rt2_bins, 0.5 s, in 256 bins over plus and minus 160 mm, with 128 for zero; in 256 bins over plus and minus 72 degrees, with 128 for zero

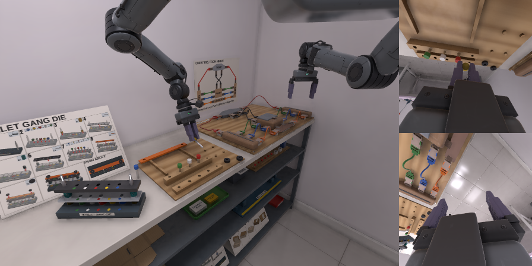R 590 -188 258, 0 0 -100, 0 -100 0, 94. L 358 328 130, -26 -30 -92, 71 -70 3, 16. Base. Camera -407 239 490, 91 8 -40, 8 -100 -2

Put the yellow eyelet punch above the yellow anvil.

0 128 128 128 128 128 128 0 91 173 156 147 108 114 255 128 128 128
